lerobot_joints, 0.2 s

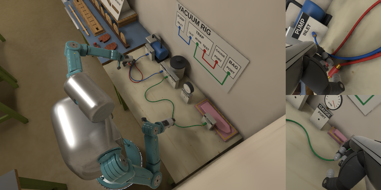R joints 30 20 -38 138 2 -107 42, 432 -127 93, 12 0 -99, 99 2 12, 14, tips 17 26 106, 17 68 108, 6 43 74. L joints 101 86 -122 103 46 -32 39, 466 510 8, 2 21 -98, -100 6 0, 13, tips 17 -27 106, 18 -67 108, 6 -43 74. Torso joints 275. Base. Camera 172 -425 1179, 19 46 -87, 88 -48 -6
{"right_j1.pos": 29.7, "right_j2.pos": 20.4, "right_j3.pos": -37.6, "right_j4.pos": 138.3, "right_j5.pos": 1.6, "right_j6.pos": -107.3, "right_j7.pos": 41.8, "right_grip.pos": 15, "right_thumb_x.pos": 16.8, "right_thumb_y.pos": 26.4, "right_thumb_z.pos": 106.0, "right_index_x.pos": 17.1, "right_index_y.pos": 67.9, "right_index_z.pos": 107.6, "right_middle_x.pos": 6.5, "right_middle_y.pos": 43.4, "right_middle_z.pos": 74.0, "left_j1.pos": 100.5, "left_j2.pos": 85.8, "left_j3.pos": -121.6, "left_j4.pos": 102.5, "left_j5.pos": 45.5, "left_j6.pos": -31.8, "left_j7.pos": 38.5, "left_grip.pos": 14, "left_thumb_x.pos": 17.4, "left_thumb_y.pos": -27.2, "left_thumb_z.pos": 105.9, "left_index_x.pos": 17.8, "left_index_y.pos": -66.8, "left_index_z.pos": 107.8, "left_middle_x.pos": 5.7, "left_middle_y.pos": -43.5, "left_middle_z.pos": 74.2, "t1.pos": 274.8, "forward.pos": 0.0, "left.pos": 0.0, "turn_left.pos": 0.0}

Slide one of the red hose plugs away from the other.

{"right_j1.pos": 29.7, "right_j2.pos": 20.4, "right_j3.pos": -37.6, "right_j4.pos": 138.3, "right_j5.pos": 1.6, "right_j6.pos": -107.3, "right_j7.pos": 41.8, "right_grip.pos": 14, "right_thumb_x.pos": 16.8, "right_thumb_y.pos": 26.0, "right_thumb_z.pos": 106.2, "right_index_x.pos": 17.7, "right_index_y.pos": 68.4, "right_index_z.pos": 107.6, "right_middle_x.pos": 6.5, "right_middle_y.pos": 43.3, "right_middle_z.pos": 73.4, "left_j1.pos": 99.9, "left_j2.pos": 85.5, "left_j3.pos": -121.7, "left_j4.pos": 102.3, "left_j5.pos": 44.2, "left_j6.pos": -31.6, "left_j7.pos": 40.2, "left_grip.pos": 13, "left_thumb_x.pos": 17.6, "left_thumb_y.pos": -27.2, "left_thumb_z.pos": 105.9, "left_index_x.pos": 17.0, "left_index_y.pos": -67.5, "left_index_z.pos": 107.4, "left_middle_x.pos": 5.7, "left_middle_y.pos": -43.5, "left_middle_z.pos": 74.3, "t1.pos": 274.8, "forward.pos": 0.1, "left.pos": 0.3, "turn_left.pos": 0.0}
